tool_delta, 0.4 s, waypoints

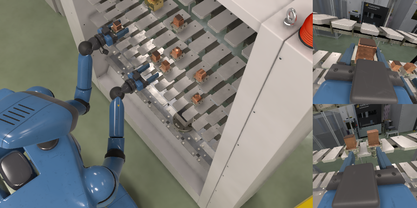R -53 1473 1022, 78 1 63, 63 0 -78, 66. L -203 1342 1208, 78 0 63, 63 0 -78, 59. Base. Camera 2596, -2 87 49, 100 2 0

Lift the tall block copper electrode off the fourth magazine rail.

R502532498500500500500 L503501498500500500481 B500500500
